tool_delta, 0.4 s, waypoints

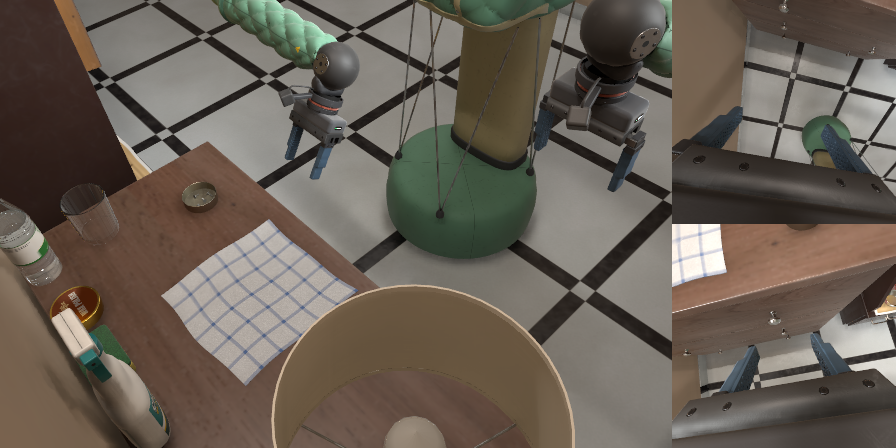R -125 790 867, -39 86 -34, -66 0 75, 72. L 302 574 605, 0 100 0, -66 0 75, 110. Camera 1008, -5 75 66, 100 7 0

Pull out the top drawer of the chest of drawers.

R487481577500528500500 L500500500500500500500
